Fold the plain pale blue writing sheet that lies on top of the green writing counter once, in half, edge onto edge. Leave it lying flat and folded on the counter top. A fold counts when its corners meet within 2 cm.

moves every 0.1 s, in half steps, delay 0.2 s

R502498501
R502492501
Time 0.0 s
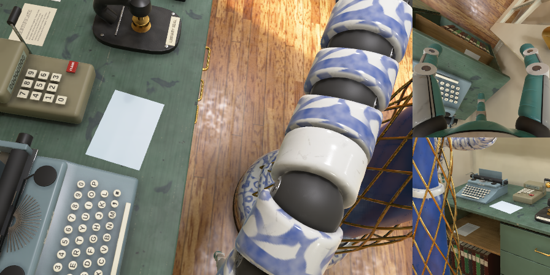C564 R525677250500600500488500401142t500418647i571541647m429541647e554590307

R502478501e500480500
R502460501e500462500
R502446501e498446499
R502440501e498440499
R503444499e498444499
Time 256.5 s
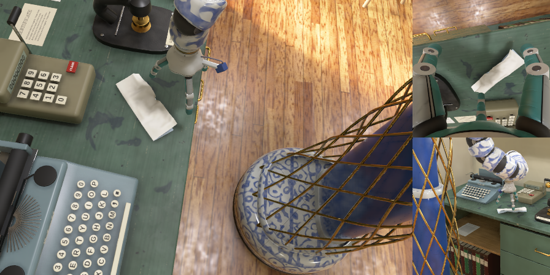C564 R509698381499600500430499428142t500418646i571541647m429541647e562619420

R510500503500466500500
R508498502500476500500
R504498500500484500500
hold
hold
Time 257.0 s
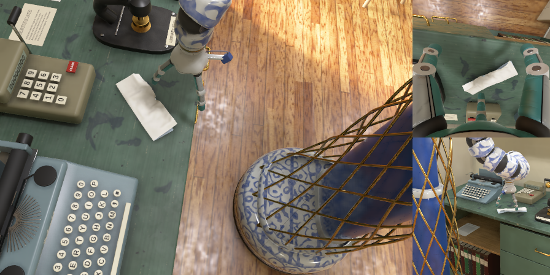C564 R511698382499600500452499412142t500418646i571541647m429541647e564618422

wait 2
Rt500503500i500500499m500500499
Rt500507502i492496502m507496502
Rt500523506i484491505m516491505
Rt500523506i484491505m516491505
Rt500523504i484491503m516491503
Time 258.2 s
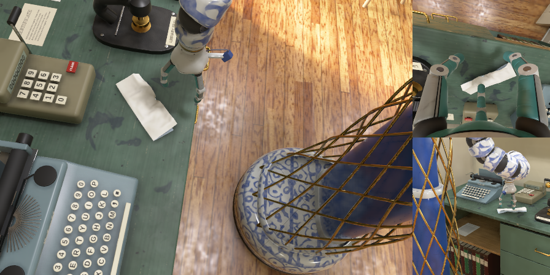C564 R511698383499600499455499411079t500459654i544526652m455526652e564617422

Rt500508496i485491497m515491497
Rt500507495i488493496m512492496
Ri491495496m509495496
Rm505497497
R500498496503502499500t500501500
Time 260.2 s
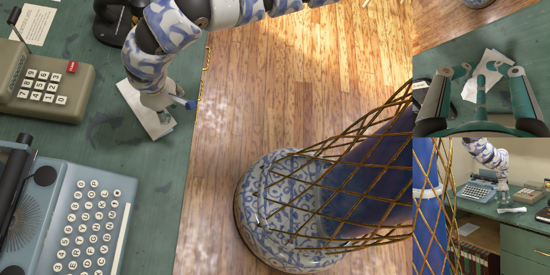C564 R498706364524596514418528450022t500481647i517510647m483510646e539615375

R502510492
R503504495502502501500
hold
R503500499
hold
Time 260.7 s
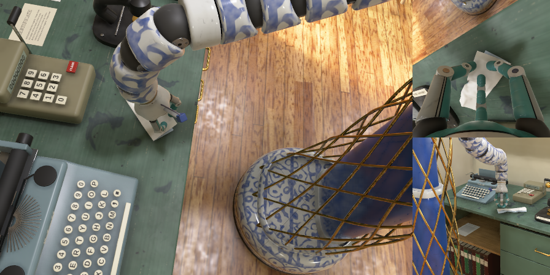C564 R497709361527595514415531457022t500481647i517510647m483510646e536613368

hold
R503506499
R501516498
R500524500
R501530498
R501528498
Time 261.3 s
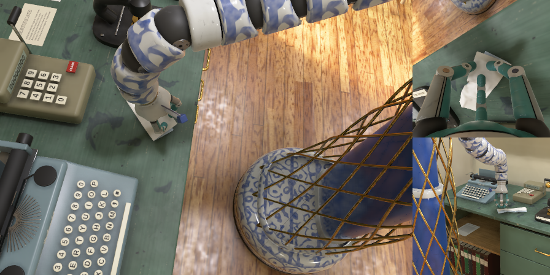C564 R498711361527595514415531457022t500481647i517510647m483510646e535614367

R501526498
R500522500
R501516498
hold
hold
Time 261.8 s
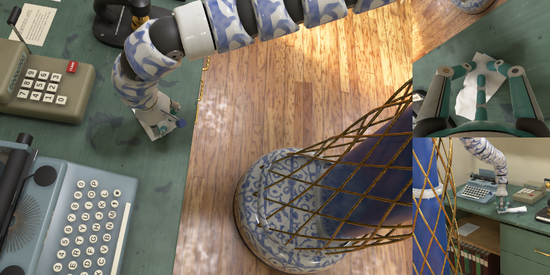C564 R497716361527595514415531457022t500481647i517510647m483510646e533613363

hold
hold
hold
hold
hold
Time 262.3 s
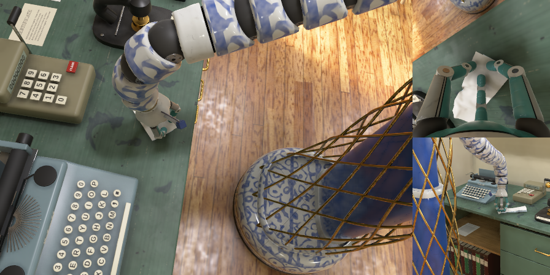C564 R498717361527595514415531457022t500481647i517510647m483510646e533614362

hold
hold
R502500501
R502502501
hold
hold
Rm501500501
Ri500500501
Rm501500501
Ri500501501
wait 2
R505502499500502500500
R513502498500508500500
R521500496500518500500
R531498495501526498500
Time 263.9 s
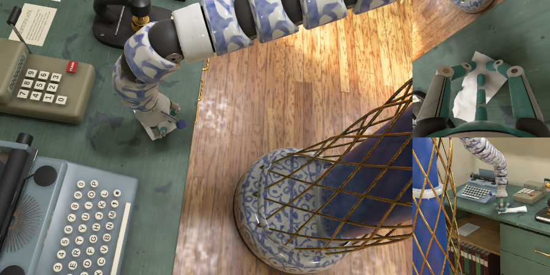C564 R498717361527595514414530458021t500481647i516509647m484509647e534614363

R538498494501532498500i501500500m499500500
R541496493501536498500i502500500m498501499
R539494492500536500500i503500499
R537492491500536500500
R539494492500536500500i501500500
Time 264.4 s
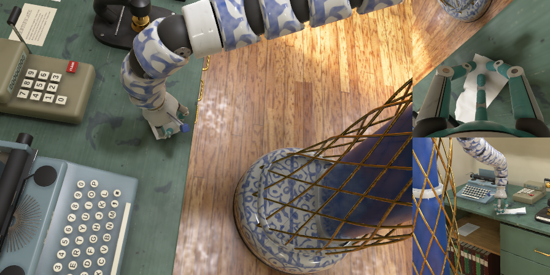C564 R504717360530595508408531477022t500481647i517510647m483510646e538615368

R498500499500496500500i499500501m501500501
hold
hold
hold
hold
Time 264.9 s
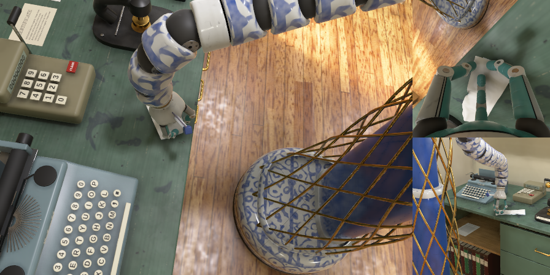C564 R506717361530595507407531482022t500481647i517509647m484510647e540615369

hold
R503498499
hold
R504498498500502500500
R514500496500510500500
R525500496500522500500
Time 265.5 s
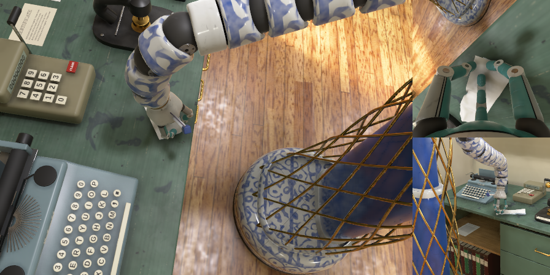C564 R505717360530595507407531480022t500481647i517509647m484510647e539615368

R535500495500530500500
R537496496500536500500
R535494495500534500500
R532494493500532500500m499499500
R528494495500526500500m499500500
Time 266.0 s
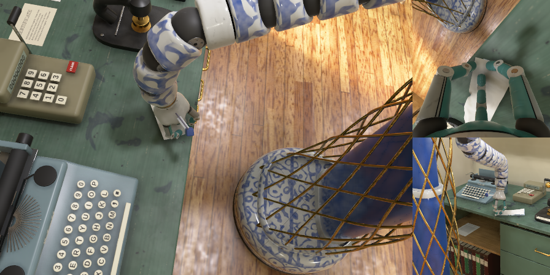C564 R511717359531595501405531498021t500481647i516509647m484510647e544616374

R521494496500520500500
R515498497500514500500
R508498498
hold
hold
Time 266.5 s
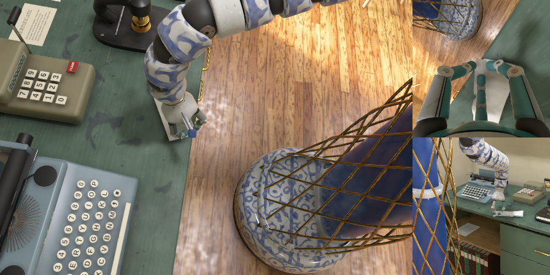C564 R515716359530595498405531510022t500481647i516509647m483510647e547616382

hold
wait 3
R501486498
R501472498498498499500
R497464501498488499500
R492466502498474499500
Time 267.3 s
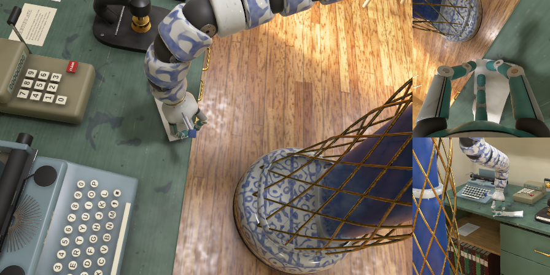C564 R515715359531595497405531511022t500481647i516509647m483510647e547616384

R485476503500464500500
R481486501500458500500
R483500502501458498500e489506459
R487510502501462498500e489512459
R489518499500474500500e495512465
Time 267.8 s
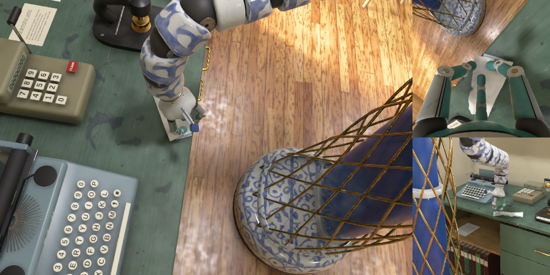C564 R512711360531595502405531492022t500481647i516509647m483510647e545614380

R496526500e499512469
R498526499e498506464
R501524498e499502462
R504520498502498501500
R503516499
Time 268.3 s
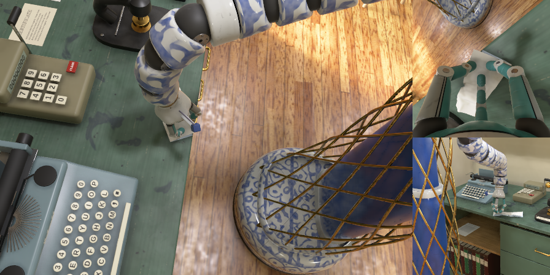C564 R510715360531595506407531479022t500481647i516509647m483510647e544615373

R501510498
hold
Ri500501500m501500500
Ri500502500m501501500
Ri500503500m501502500
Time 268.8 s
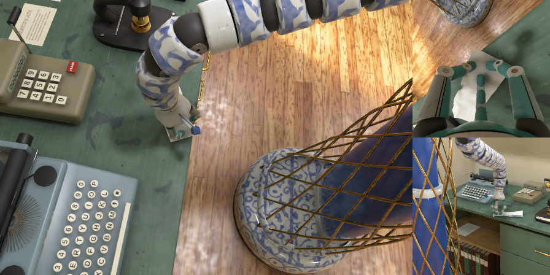C564 R511717360530595507407531478021t500481647i516508647m483509647e544616370

Ri501504500m501503500
Ri501505501m501504501
Ri501505501m501505501
R502502497
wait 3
R502502497500502500500i501499501m498500501
R504502498500508500500i501498502
R506502497500514500500i502498502m497501501
R511502497500520500500i503499503
R513500498500524500500i505501503m497502502
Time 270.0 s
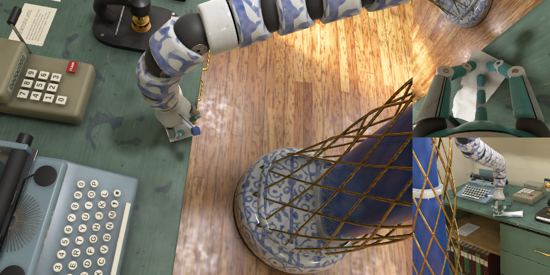C564 R511717360530595507407531480020t500481647i515509646m484509646e544615370

R513500498500526500500i506503502m497503502
R513502498500526500500
R513502498500526500500
R514502496499526497500i499502499m500498500
R514500496499524497500i498503498m500497500
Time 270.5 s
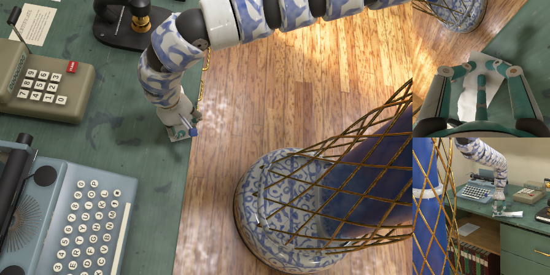C564 R512717359530595502405530495022t500481647i517508647m484511647e545614371

R511500497501522498500i498503497m500496499
R508500498500518500500
Ri501500500m499499500
Ri501499502m500502501
R501498498500498500500i501498502
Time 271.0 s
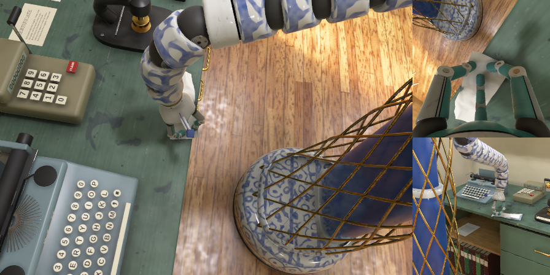C564 R513717359531595497405531509021t500481647i515512644m484507646e546612368

hold
Ri501498501m500504500
Ri501499501m500504500
Rm500505500
Ri500501500m499504500
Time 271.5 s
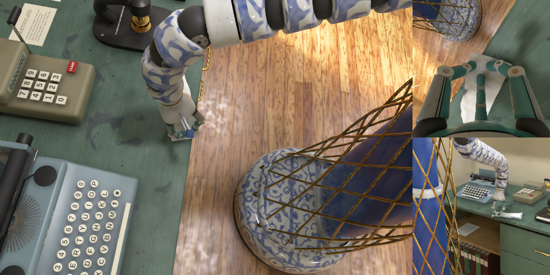C564 R513717359531595497405531509021t500481647i517509647m484510647e546612369

Rm498502500
Ri499502499m497499501
R503500499m497497502
R504504500502504501500m497495502
R507506500i501500500m498495502
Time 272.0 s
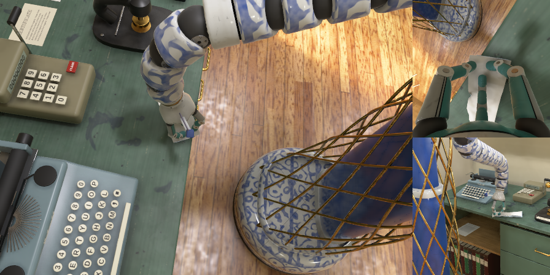C564 R513717359531595497405531509022t500481647i516510646m483511646e546612369

R501498498500500500500i501499501
Rm498500502
Ri503499502m499505501
Rm500509499
Ri501500501m500513499
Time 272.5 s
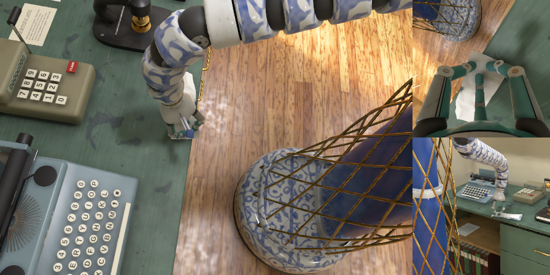C564 R513717359531595497405531510021t500481647i516509647m482505648e546612368

Ri500501500m499513498
Ri499501499m499509498
Rm499502500
R503500499m499493502
R505504499500502500500m500486501
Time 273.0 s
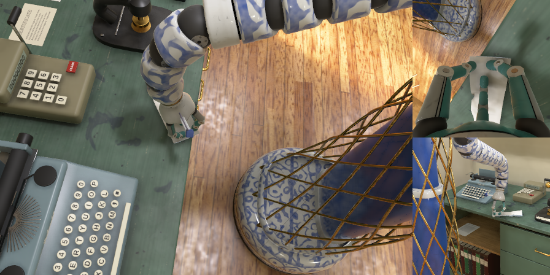C564 R513717359531595497405531509026t500481647i517509647m484518645e546612368

R507506500m500486501
R507504500m500486500
R505502499500502500500i501501501m501498501
R505502499i502502502m501505500
Ri502502503m501508500
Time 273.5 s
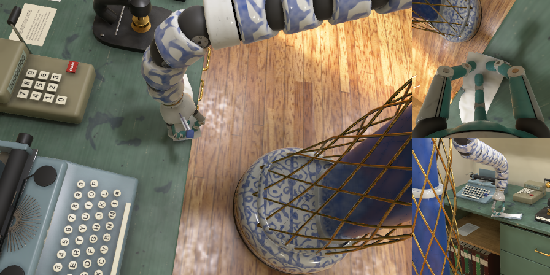C564 R514718359531595496406531510020t500481647i516509646m483501646e546612368

Rm500506500
Ri503503503m498507500
Ri504503503m498508500
Ri506504503m497508501
Ri507505503m496506502
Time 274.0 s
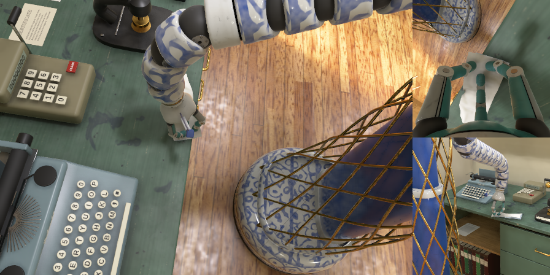C564 R514717359531595496406531511020t500481647i515509646m484510646e546612368

Ri508505503m496503503
R503504499502500501500i509505503m496500503
R503506499501500505500i509506503m496497503e511488469
R504506498502500513500e520484449
R505506496502500517500
R506506494502500520500
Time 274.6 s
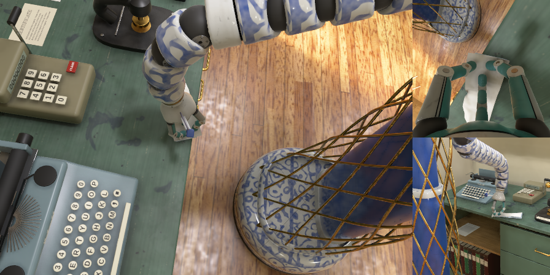C564 R513717359529596496405529511021t500481647i517508647m485509646e547610364

R509506496504500521500e530472432
R508506498504504516500e518470444
R508508498504506514500e508470454
R506508497503508511500i496502500m499505500e495472465
R504508498504512509500i493502499m498507499e491474472
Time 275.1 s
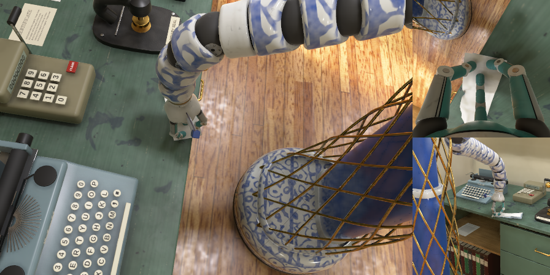C564 R514718359516599497402517513022t500481647i519509647m484508647e552604353

R501506498503516506500i492503499m498508499e488476481
R499506497502518504500i492503500
R496504500502518504500i494504501m499506502e481486494
R497504501502518501500i499505502m502502502
R498504499500516500500e477488501
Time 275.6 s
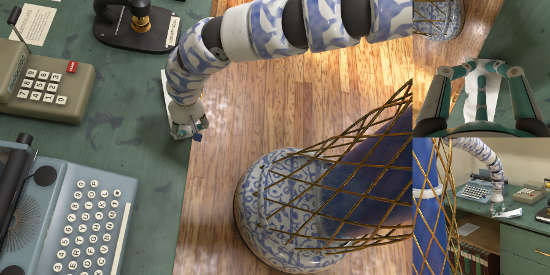C564 R514718358510599497403511522021t500481647i512509645m482512645e550599349

Ri506501501m502493502
Rm503490501
Rm502488501
Rm499490501
Ri501501501m496496501
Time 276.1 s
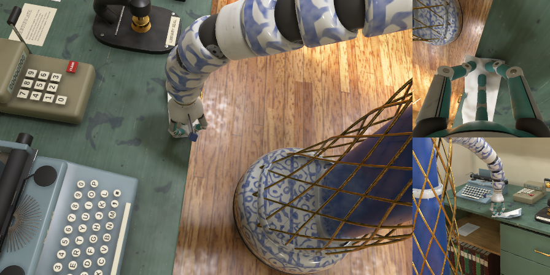C564 R513718359509600497405510530018t500481647i515508646m486507646e547596349

Ri503502502m492505502
Ri504504502m496510500
Ri507505503m499514499
Ri509505504m499514499
Ri509505504m498515500
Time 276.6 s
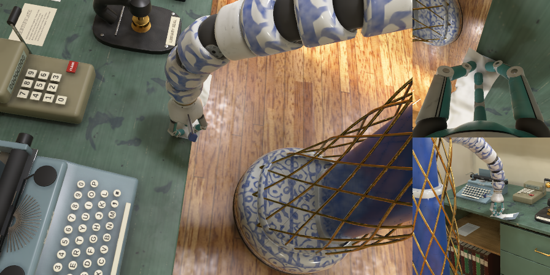C564 R513718359509599497405510530019t500481647i515509645m485505646e547596349

Rm498503502
R500504496i509504504m499496502
Rm499493502
Ri509503504
Rm498496501
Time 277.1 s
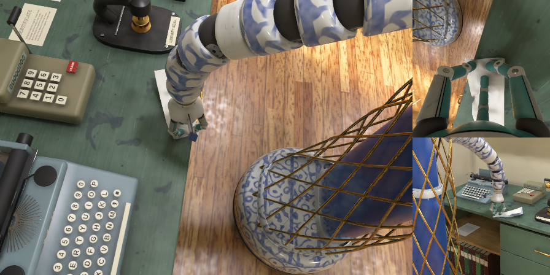C564 R513718359509600497405510530022t500481647i516509646m485515645e547596349

Ri509504504m496495502
Ri509505504m494493502
Rm492494503
Ri509506504m491496503
Ri508507504m492501503
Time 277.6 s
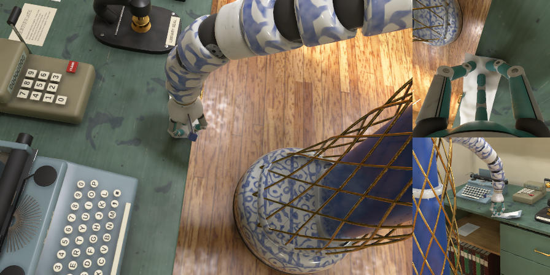C564 R513718359509600497405510530020t500481647i516509646m484507646e547596349

Rm492506503
hold
hold
hold
R501504498e493498500
R501502498e488496500
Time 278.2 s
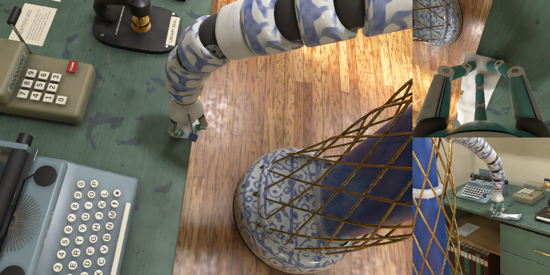C564 R513718359509600497405510530021t500481647i516510647m482506647e547596348

Re488494500
R499502497i500499500m502504500
Ri500498499m504506499
Ri500497499m506508498
Ri500499500m505508498
